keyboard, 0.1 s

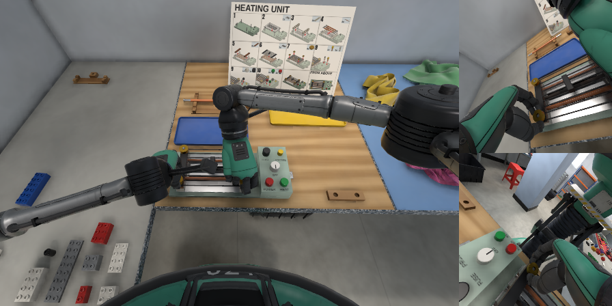R 39 495 256, -1 100 0, 24 0 -97, 18, tips 15 30 124, 24 62 125, 6 62 125, -10 43 56, -22 42 51. L -138 495 258, 1 100 0, 23 -1 -97, 17, tips 15 -30 124, 24 -63 125, 6 -61 124, -10 -43 56, -22 -42 51. Base. Head 0 52. Camera 1362, 0 82 57, 100 0 0

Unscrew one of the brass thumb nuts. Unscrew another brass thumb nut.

R> q3 x15 L> q3 x15 thumb 1 1 1
